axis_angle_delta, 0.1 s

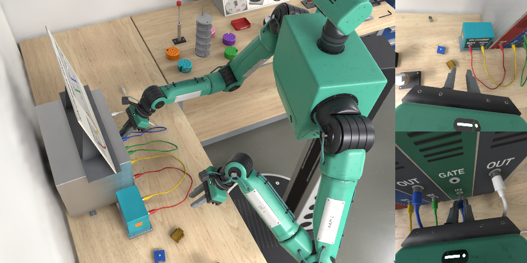R 695 -172 62, 65 17 -74, 25 -97 -1, 13. L 477 221 176, 62 1 -78, 1 -100 0, 25. Base. Camera 611 824 1327, -13 -60 -79, -99 17 4

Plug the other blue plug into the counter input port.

right position: 0.8 0.2 0.1; gripper: 0.0
left position: 0.0 0.0 0.0
base: 0.0 0.0 0.0
